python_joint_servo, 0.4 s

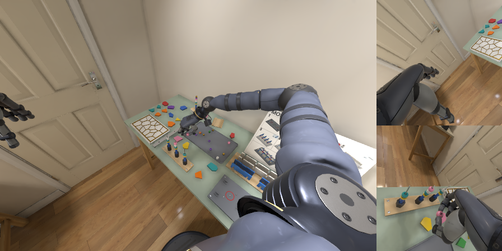R joints 94 62 -116 93 120 -38 -49, 532 -284 142, 0 -1 -100, 48 88 -1, 4, tips 18 33 106, 19 60 108, 6 44 64, -10 42 57, -22 41 52. L joints 76 37 -35 107 55 -115 42, 549 216 439, 0 0 -100, -100 0 0, 96, tips 15 12 123, 21 -106 124, 4 -106 125, -13 -107 122, -28 -104 102. Torso joints 755. Base. Head -31 44. Camera 121 -42 671, 62 -37 -69, -51 -86 0
right.servo_j([1.644, 1.087, -2.033, 1.630, 2.092, -0.670, -0.857])
right.gripper.move(0.004)
right.move_thumb(0.018, 0.033, 0.106)
right.move_index(0.019, 0.060, 0.108)
right.move_middle(0.006, 0.044, 0.064)
right.move_ring(-0.010, 0.042, 0.057)
right.move_little(-0.022, 0.041, 0.052)
left.servo_j([1.328, 0.639, -0.614, 1.860, 0.954, -2.001, 0.741])
left.gripper.move(0.096)
left.move_thumb(0.015, 0.012, 0.123)
left.move_index(0.021, -0.106, 0.124)
left.move_middle(0.004, -0.106, 0.125)
left.move_ring(-0.013, -0.107, 0.122)
left.move_little(-0.028, -0.104, 0.102)
torso.move(0.755)
base.move(0.000, 0.000, 0.000)
head.move(-0.538, 0.759)

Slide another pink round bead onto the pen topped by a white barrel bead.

right.servo_j([1.730, 0.859, -2.068, 1.578, 2.004, -0.608, -0.520])
right.gripper.move(0.000)
right.move_thumb(0.019, 0.035, 0.105)
right.move_index(0.019, 0.056, 0.106)
right.move_middle(0.006, 0.045, 0.065)
right.move_ring(-0.010, 0.043, 0.057)
right.move_little(-0.021, 0.041, 0.052)
left.servo_j([1.330, 0.639, -0.613, 1.858, 0.955, -2.002, 0.740])
torso.move(0.754)
head.move(-0.535, 0.760)
